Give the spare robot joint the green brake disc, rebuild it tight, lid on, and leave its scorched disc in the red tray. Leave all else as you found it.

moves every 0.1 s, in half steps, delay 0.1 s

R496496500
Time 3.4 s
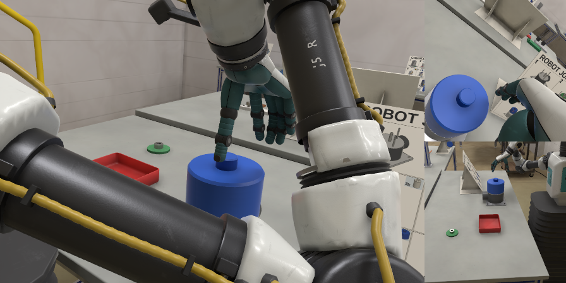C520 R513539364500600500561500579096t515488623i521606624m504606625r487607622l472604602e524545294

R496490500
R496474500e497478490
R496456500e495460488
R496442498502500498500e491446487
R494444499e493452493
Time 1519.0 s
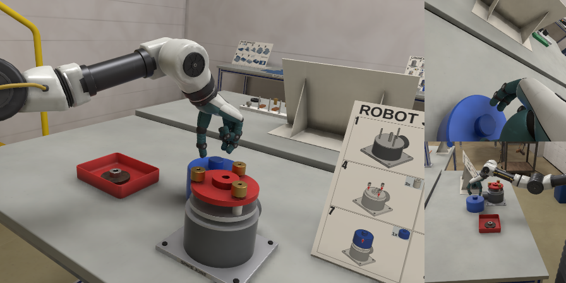C520 R506566427500600500579500561051t515514625i524580625m506580625r490540566l479539559e415529379

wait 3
R498498498
R500502498
R500506498
R500508496
R500508496
R500508496
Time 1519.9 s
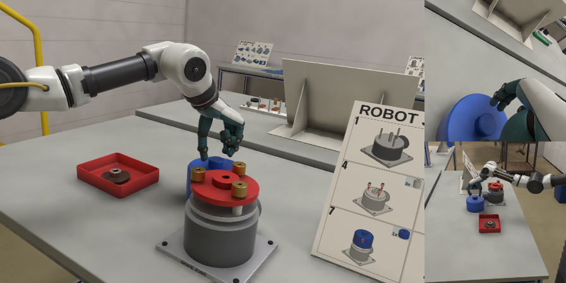C520 R507568427500600500579500561051t515514625i524580625m506580625r490540566l479539559e415528379

R498508498
R498508498
R498508500
R496510500
R496508500
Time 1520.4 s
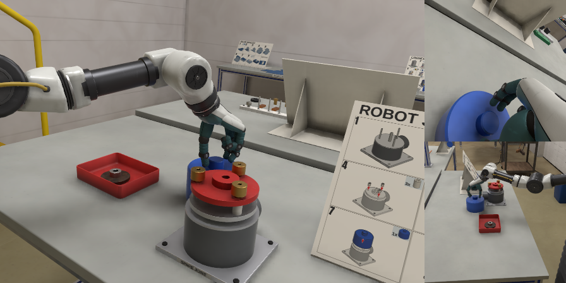C520 R508571426500600500579500561051t515514625i524580625m506580625r490540566l479539559e416528379

R496506498
R496500498
hold
hold
Rt500507500i500495500m500495500
hold
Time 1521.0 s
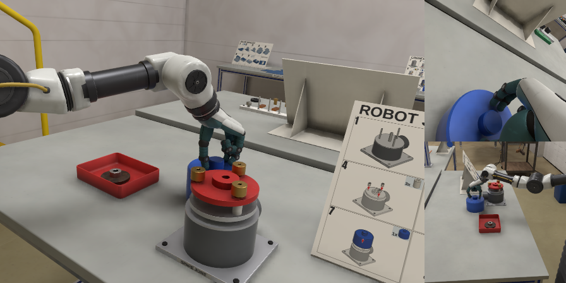C520 R508573427500600500579500561051t515514625i524580625m506580625r490540566l479539559e415528379

Ri500495500m500495500
Rt500505500i500495500m500495500
Rt500504500i500495500m500495500
Rt500503499i499499500m500498499
Rt500507499i499499500m500498499r500500498l500501498
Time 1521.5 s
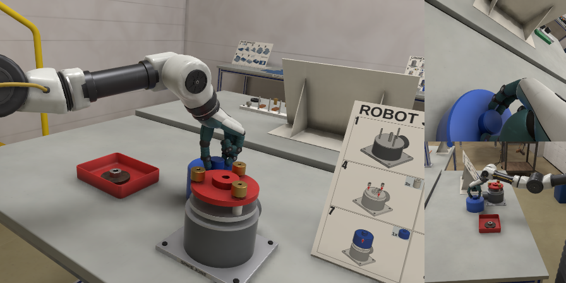C520 R508573426500600500579500561035t515521625i524571625m506571625r490540566l479539559e415528379

Rt501509498i499498500m500498499r500500497l500500497
hold
Rt501509498i500494499m500495499r500500497l501500497
Rr500500497
Rl501501498
Rr500500497l500500498
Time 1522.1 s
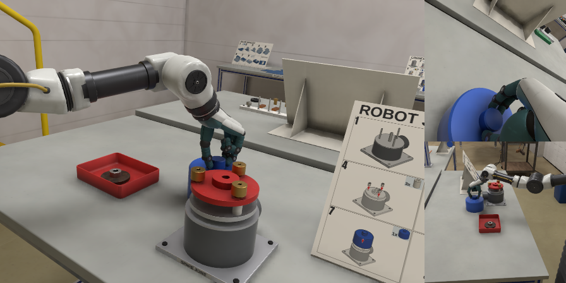C520 R508573427500600500579500561030t515525624i524571625m506570625r490540562l480539555e415528379

Rl500500498
Rt500507499r500501497l500500498
Rt500506499i499496499m500497499
Rt500505499l500501499
Rt500504499i500497500m500498500r499501499l499501500
Rt500503500i500498500m500499500r499501500l499501501
Rr500500502
Rt501510498i499495499m500496499l500500502
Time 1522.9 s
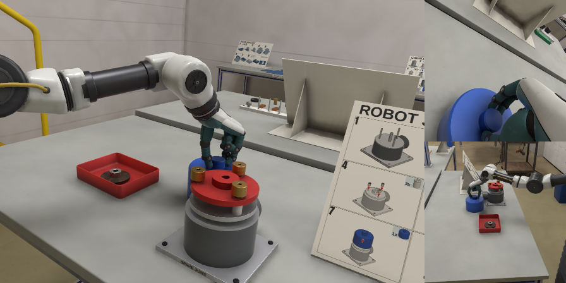C520 R508573427500600500579500561031t515524624i524571626m506570625r490542558l478541553e415528379

Rt502520494i499490497m500491497
Rt502527490i498486496m499487495r500501499l501500500
Ri498486496r500501498l500501498
Rt502527491i498485496m499487495
Rr500501498l500501498
Rm500487496
hold
